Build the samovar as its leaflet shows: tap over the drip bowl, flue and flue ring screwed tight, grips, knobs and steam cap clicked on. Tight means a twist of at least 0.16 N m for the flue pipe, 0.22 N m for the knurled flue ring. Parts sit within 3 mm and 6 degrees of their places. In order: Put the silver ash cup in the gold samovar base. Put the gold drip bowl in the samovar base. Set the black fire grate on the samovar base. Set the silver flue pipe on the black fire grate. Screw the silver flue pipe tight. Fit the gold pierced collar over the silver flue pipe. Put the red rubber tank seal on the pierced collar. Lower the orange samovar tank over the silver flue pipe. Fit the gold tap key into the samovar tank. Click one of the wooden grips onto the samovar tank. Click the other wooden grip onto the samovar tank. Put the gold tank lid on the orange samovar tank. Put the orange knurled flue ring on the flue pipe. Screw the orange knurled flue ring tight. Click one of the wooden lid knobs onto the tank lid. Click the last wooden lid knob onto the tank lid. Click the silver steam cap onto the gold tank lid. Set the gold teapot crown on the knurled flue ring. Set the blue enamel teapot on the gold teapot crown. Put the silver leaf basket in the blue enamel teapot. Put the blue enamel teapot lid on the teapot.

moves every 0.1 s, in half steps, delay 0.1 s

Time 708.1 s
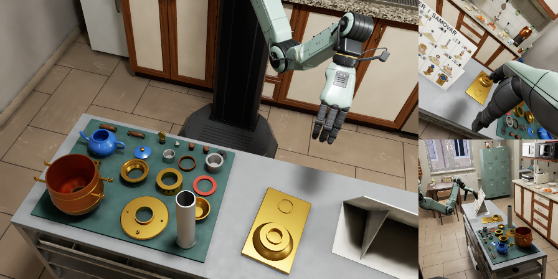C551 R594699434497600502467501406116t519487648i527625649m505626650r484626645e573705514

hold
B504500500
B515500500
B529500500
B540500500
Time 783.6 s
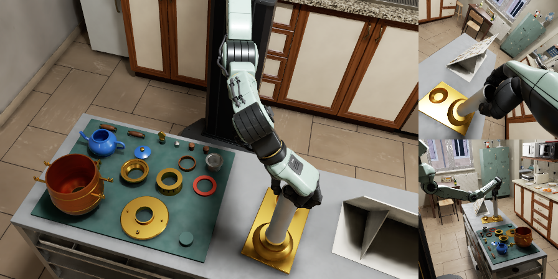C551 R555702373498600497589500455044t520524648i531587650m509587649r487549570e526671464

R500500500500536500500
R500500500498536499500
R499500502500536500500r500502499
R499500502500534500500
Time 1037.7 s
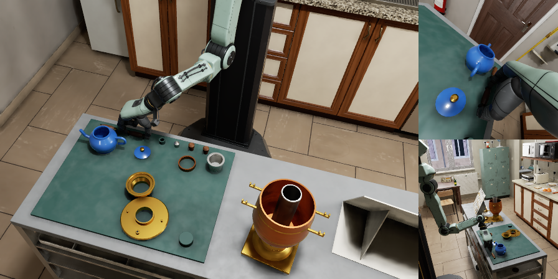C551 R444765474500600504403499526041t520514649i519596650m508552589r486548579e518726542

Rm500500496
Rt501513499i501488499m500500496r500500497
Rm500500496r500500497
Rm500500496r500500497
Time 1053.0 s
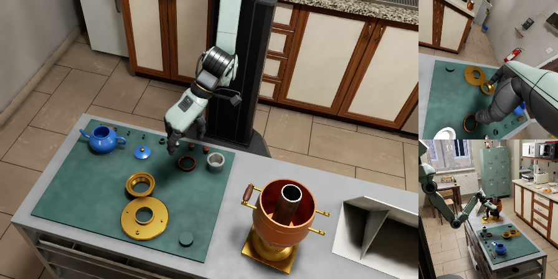C551 R487722432499600502417501444056t519505649i519607650m508553590r486549580e519720517

R435524554501526503500
R434524556501526503500
R434524556502528501500
R435524552502528501500
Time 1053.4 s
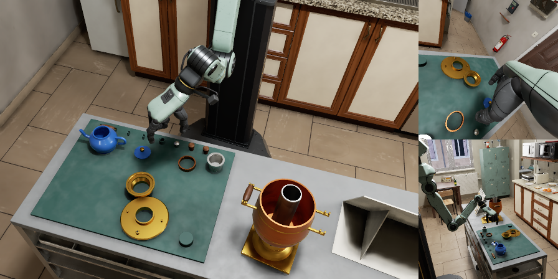C551 R472728444500600503407501462056t519505649i519607650m508553590r486549580e517722525

R433526554502528501500
R430528555501528503500
R433526558501526503500
R437524560500526500500
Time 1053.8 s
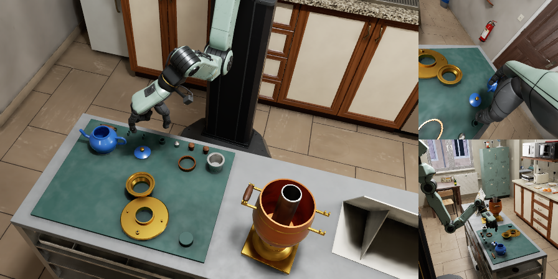C551 R457734457500600504402501482056t519505649i519607650m508553590r486549580e515724531

R435524559500528500500
R434526556501528503500
R431528551501526503500
R429532546501522503500
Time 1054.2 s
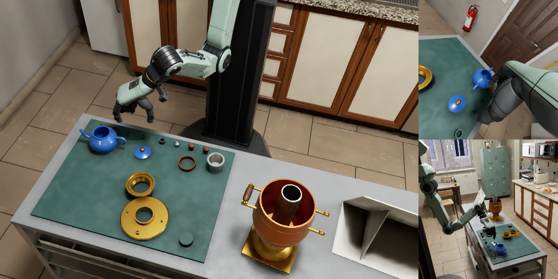C551 R445739468501600503400501501056t519505649i519607650m508553590r486549580e513724534

R427532541501522503500
R428534539501522503500
R428536537501520503500
R433538535500520504500
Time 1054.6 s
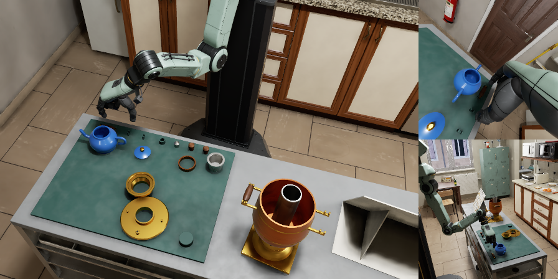C551 R427747478501600504402501519056t519505649i519607650m508553590r486549580e508724535

R447542527500514504500
R464546516501508503500
R481548506
R493544497
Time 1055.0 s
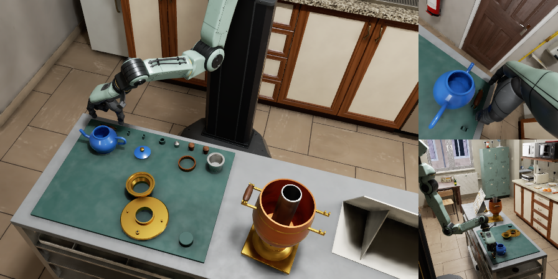C551 R418756482501600504404500527056t519505649i519607650m508553590r486549580e506724536

R500534496
R501526496
R501516498
R501508498
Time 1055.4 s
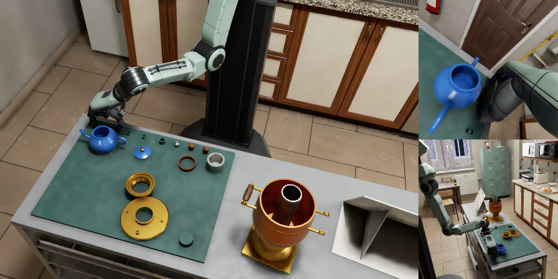C551 R418764482500600504404499527056t519505649i519607650m508553590r486549580e507724537

hold
hold
hold
R501502498t500503500i500496500
R499504497i500497500
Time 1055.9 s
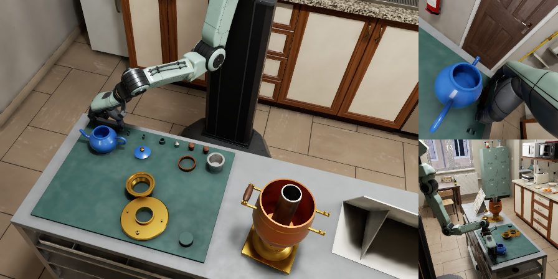C551 R418764481500600504404499527055t519506649i519606650m508553590r486549580e507724537

Rt501507500i501493500m500500497r500500498
R498502499t500502500i500499500m501500500r500499500
R500502500t500503500i500497500m500499500
Rt500499500i500502500m500500502r500500501
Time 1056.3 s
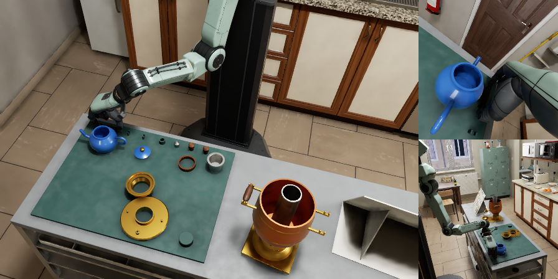C551 R417765481500600504404499527047t519510649i519601650m508552589r487548580e507724536

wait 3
Rt500502500i500498500
R503500499t500505500i500495500
Ri500495500
R500500500t500505500i500495500
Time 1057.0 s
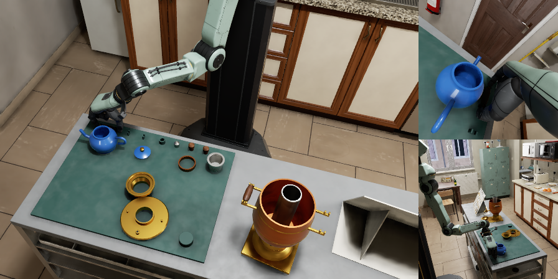C551 R418765481500600504404499527044t520513649i520599650m508553590r486548580e507724537

Rt500504500i500495500
Rt500499500i500495500
Rt500503500i500497500m500500499r500500499
Rt500508499i501493499m500500496r500500497
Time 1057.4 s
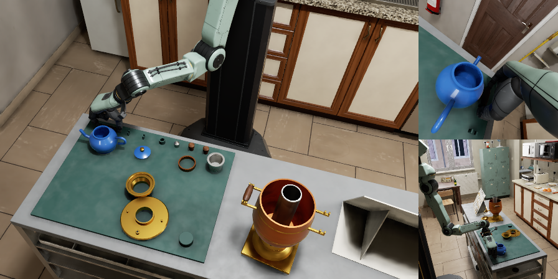C551 R418765481500600504404499527042t520514649i520596650m508553590r486548580e507724536

Rt500513499i501490499r500500496
Rm500500496
Rt501513499i501488499m500500496r500500497
Rm500500496r500500497
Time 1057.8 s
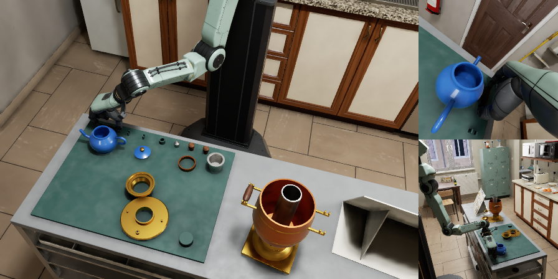C551 R418765481500600504404499527040t520516649i520596650m508553585r487548576e507724536

Rm500500496r500500497
Rm500500496r500501497
R500498500m500500496r500501497
R499496502
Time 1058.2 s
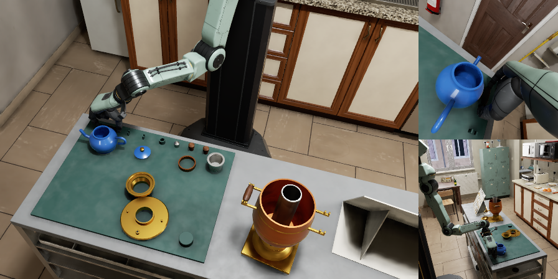C551 R418765481500600504404499527040t520516649i520596650m508553579r486549571e507724536

R500492500t500512499m500501497r500501497
R502488501
R502486501
R500486500r500502498
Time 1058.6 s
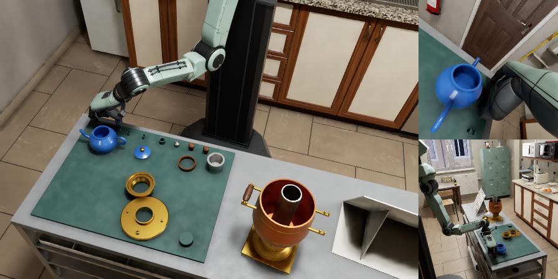C551 R418762481500600504404499527040t520516649i520596650m508554576r486550569e507724536

R498486499
R498486499
R497486501
R499488502
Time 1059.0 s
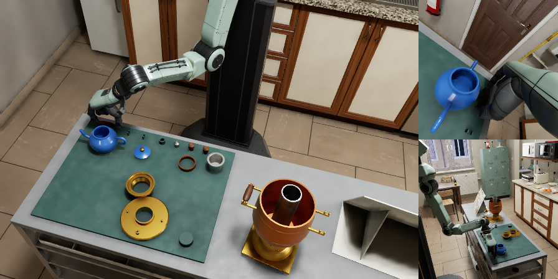C551 R417759481500600504404499527040t519516649i520596650m508554576r486552567e506724536

R500490500
R501494498
hold
hold
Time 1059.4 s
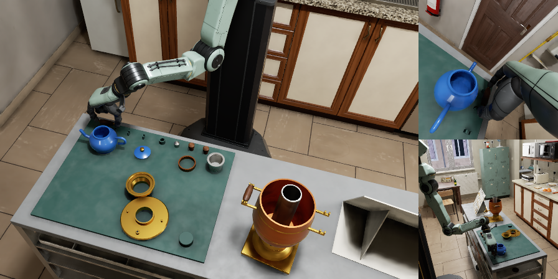C551 R418758481500600504404499527040t519516649i520596650m508554576r486552567e506724536

R504494500500498500500
R507488498500496500500
R513478499500492500500
R519466496499488497500
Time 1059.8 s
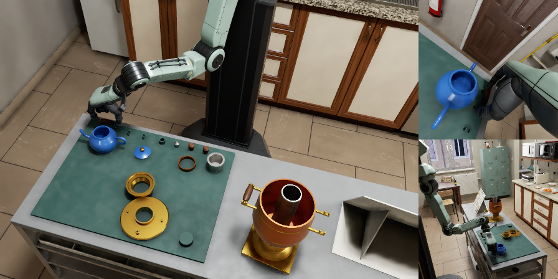C551 R419755481500600504403499523040t519516649i520596650m508554576r486552567e507724536

R526454493499484497500
R535448487501480498500
R550452480501476498500
R564462473501472498500
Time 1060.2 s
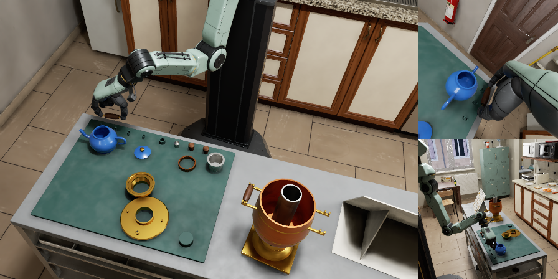C551 R425746479500600504401500511040t519516649i520596650m508554576r486552567e508724537

R572472463501472498500
R574480457500472500500
R576482458500472500500
R579482460499472497500
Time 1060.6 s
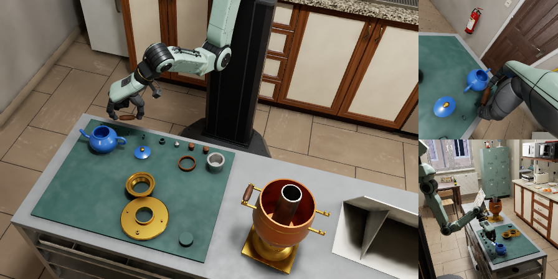C551 R443739470499600504401499487040t519516649i520596650m508554576r486552567e514725539

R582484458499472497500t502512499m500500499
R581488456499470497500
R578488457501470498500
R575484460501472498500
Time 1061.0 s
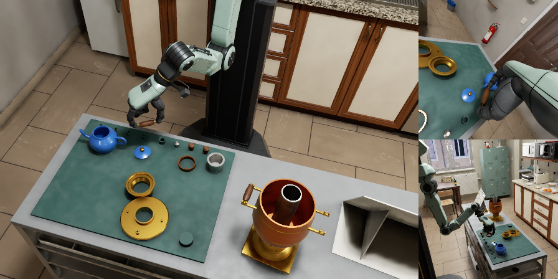C551 R459736462498600504405500467040t520516649i520596650m508554575r486552567e517726539

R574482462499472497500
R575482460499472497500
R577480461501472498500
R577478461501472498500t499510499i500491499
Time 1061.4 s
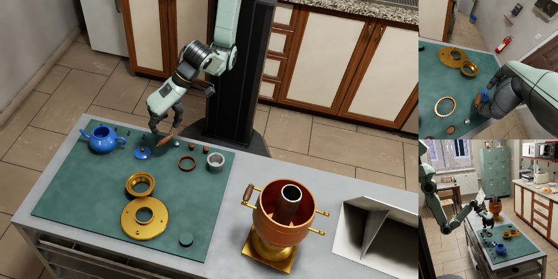C551 R475732453498600504415500448026t521525648i521586649m508554575r486552567e520726538

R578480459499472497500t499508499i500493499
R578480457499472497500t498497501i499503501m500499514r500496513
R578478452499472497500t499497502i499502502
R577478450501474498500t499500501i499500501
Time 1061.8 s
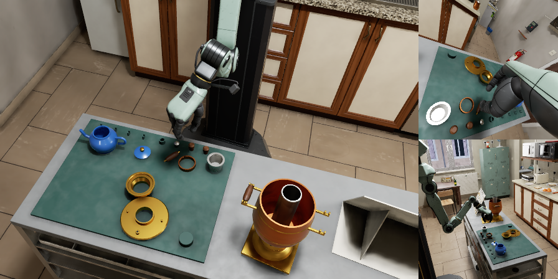C551 R493727444497600503428500431019t520529648i520583649m508552583r487549574e522725533

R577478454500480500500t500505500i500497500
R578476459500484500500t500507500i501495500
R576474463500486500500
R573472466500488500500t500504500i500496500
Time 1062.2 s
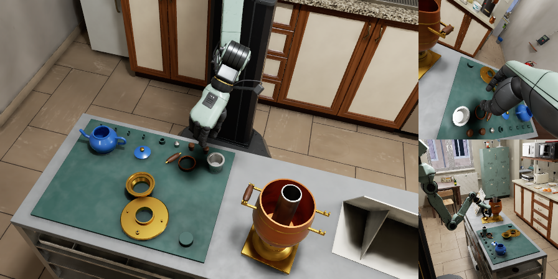C551 R510722434496600503439500421014t520534649i520580650m508553589r486548580e525723524

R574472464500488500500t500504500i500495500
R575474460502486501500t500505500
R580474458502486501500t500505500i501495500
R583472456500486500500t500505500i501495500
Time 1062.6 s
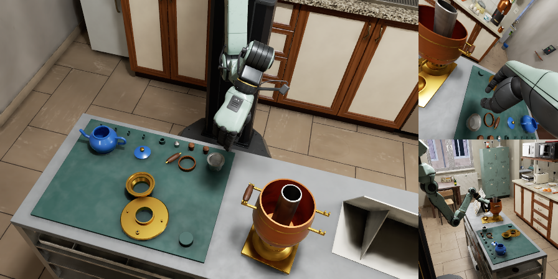C551 R526716426494600504447500415006t520539649i521575650m508553589r486548580e530719515

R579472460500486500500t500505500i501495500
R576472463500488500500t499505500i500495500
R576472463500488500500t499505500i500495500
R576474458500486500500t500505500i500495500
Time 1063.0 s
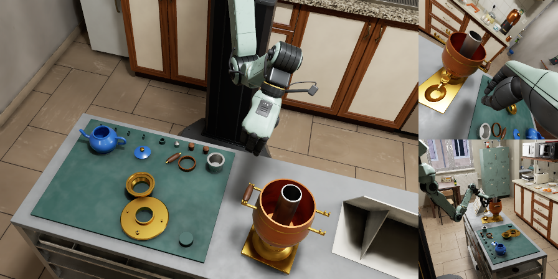C551 R544710417493600504455500411000t519545649i522569650m508553589r486548580e538713504

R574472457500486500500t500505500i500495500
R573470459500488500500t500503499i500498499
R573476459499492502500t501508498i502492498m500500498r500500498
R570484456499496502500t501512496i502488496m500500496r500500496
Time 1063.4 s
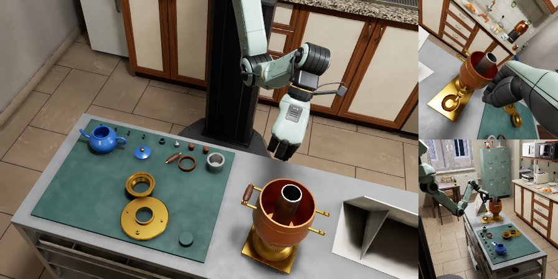C551 R560704408491600504464501407000t519549649i522565650m508553589r486548580e547705495

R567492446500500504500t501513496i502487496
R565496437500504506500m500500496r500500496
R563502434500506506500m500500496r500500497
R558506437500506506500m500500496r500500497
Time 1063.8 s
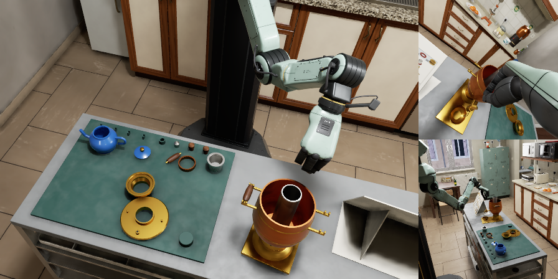C551 R577703393486599506463501407000t519550649i522564650m508553583r486548574e559691484

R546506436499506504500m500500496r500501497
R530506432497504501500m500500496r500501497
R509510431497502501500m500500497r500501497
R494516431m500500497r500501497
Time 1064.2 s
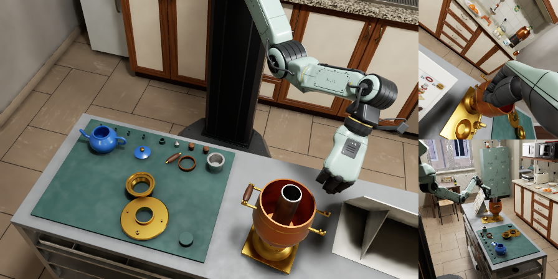C551 R584704379483598508460500408000t519550649i522564650m508553578r486549571e564677476

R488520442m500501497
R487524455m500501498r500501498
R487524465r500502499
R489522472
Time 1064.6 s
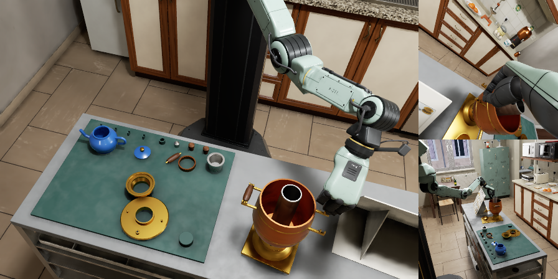C551 R582709369483598507460500408000t519550649i522564650m508554576r486551568e564670471

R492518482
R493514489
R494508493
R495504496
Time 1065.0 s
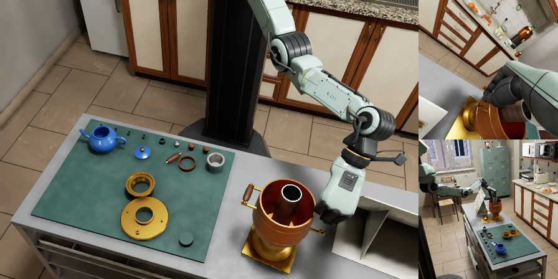C551 R581712365484598507460499408000t519550649i522564650m508554576r486552568e563666469

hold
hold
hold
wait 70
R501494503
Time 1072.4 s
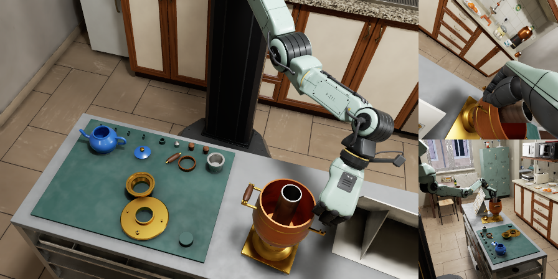C551 R580713365484598506460499409000t519550649i522564650m508554576r486552568e562666469

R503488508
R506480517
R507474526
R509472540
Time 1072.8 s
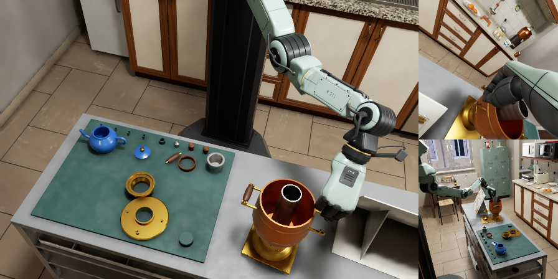C551 R581709367484599506460499409000t519550649i522564650m508554576r486552568e563668470

R509474555t502511496
R506478569t501504498i501495498m500499503r500499502
R499486577t501492500i499507500m500499507r500497507
R482494575503496499500t501485500i499513500m500497510r500499508
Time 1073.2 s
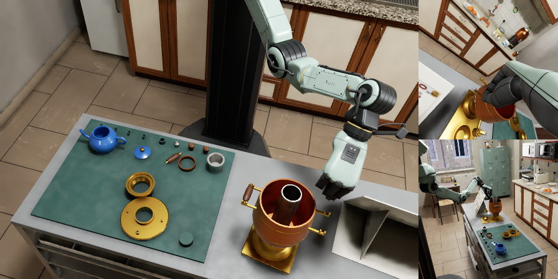C551 R583704380484599505460498408000t519549649i522564650m508553578r486551569e564679476

R464500568503490497500t500483501i498516500m500499508r500499507
R448504564501488496500t500489500m500500503r500499506
R436506561501488496500m500500503
R432510562502488494500m500500503
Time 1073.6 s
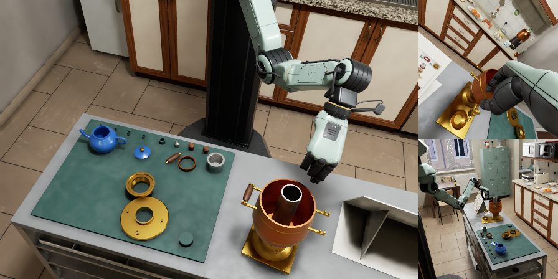C551 R575704395486599503467499406014t519533649i521579650m508552586r487549579e558693486

R430512561502488494500
R432518560499486497500m500501501
R435524554496482500500
R433534547493478502500
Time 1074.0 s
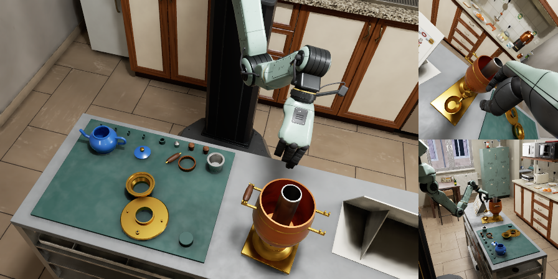C551 R558708410489599499479497402015t520533649i520581650m508552589r487549580e544709500

R429542540490478503500
R429546535489476502500
R428546533487476501500
R427550534486476503500
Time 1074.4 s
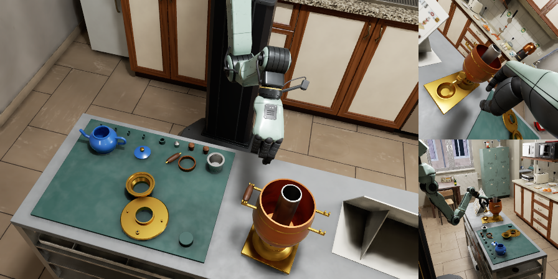C551 R544716417489599489495489401015t520532649i520581650m508552589r487549580e535718513

R428552539486476503500
R429550535487478501500
R431546530487478501500
R429546529486476503500
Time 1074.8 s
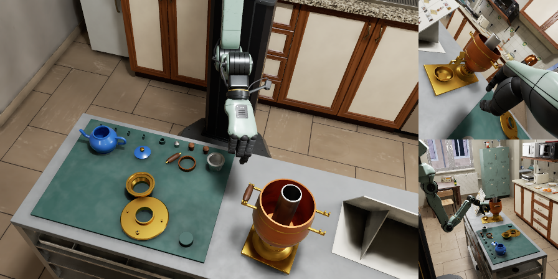C551 R528727424490597477514478403015t520532649i520581650m508552589r487549580e526725533

R426548532486476503500
R425552534487480499500
R426554532488482498500
R429556531490484498500
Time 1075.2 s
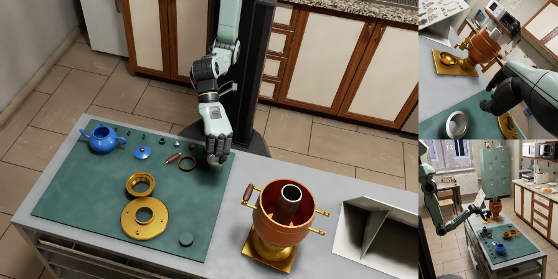C551 R512738430495594466530469410015t520532649i520581650m508552589r487549580e524727548

R434556528490486498500
R440554524491488496500
R444554519493488497500
R456550513494490498500
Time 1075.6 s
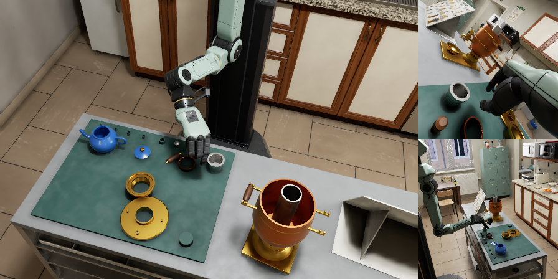C551 R498750436501591458539461417015t520532649i520581650m508552589r487549580e525727553

R471544508496494499500
R485538505
R494534504
R499526502
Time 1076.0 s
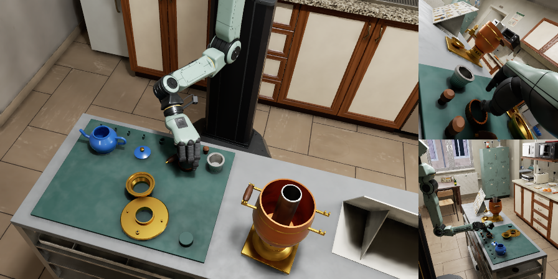C551 R492760438504589455542458419015t520532649i520581650m508552589r487549580e523727552

R500518500
R501512498
R503508499
hold
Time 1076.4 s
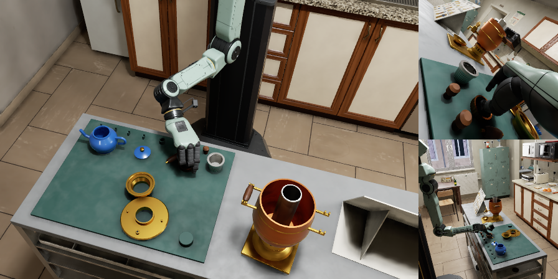C551 R492763437504589455542458419015t520533648i520581650m508552589r487549580e524727552

Rt500499500
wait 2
R503500497t500498501
R504500495
R504502491
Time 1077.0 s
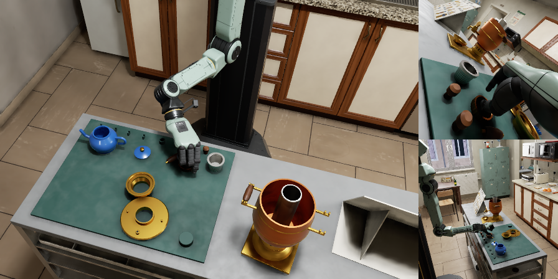C551 R492763437504590456542458419015t519533648i520581650m508552589r487549580e524727552

R505504487
R506504485t501498500
R508502484
R508504484
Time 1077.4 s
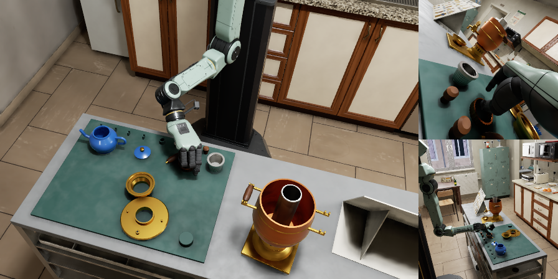C551 R494763435503590456542459419015t519532649i520581650m508552589r487549580e523727551

R508504486
R507504488
R505504487
R504506489
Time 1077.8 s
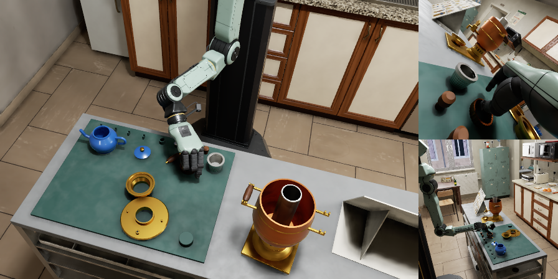C551 R495763432503590456542459419016t519532648i520581650m508552589r487549580e522727549

R506506489
hold
R504506495t502499501
hold
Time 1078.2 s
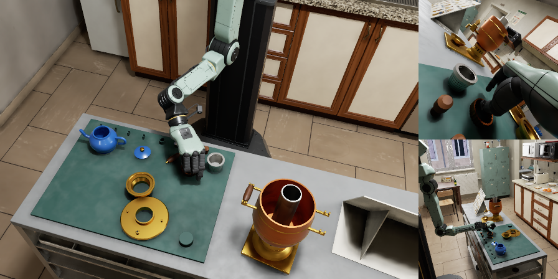C551 R496763430503590456542459419016t519532648i520581650m508552589r487549580e522727549

R501506498
Rt502498501
hold
Rt502497501
R500502500
R500496500
R499484504t501496500
